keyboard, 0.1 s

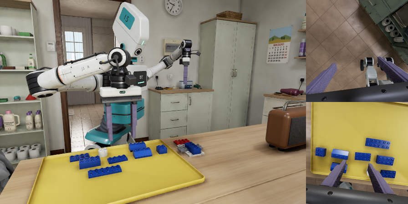R -105 229 609, 1 100 0, -93 0 -37, 68. L 232 98 1343, 0 100 -1, -17 -1 -99, 128. Base. Camera 315, 0 18 98, 100 -1 0

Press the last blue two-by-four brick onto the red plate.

R> a16 s8
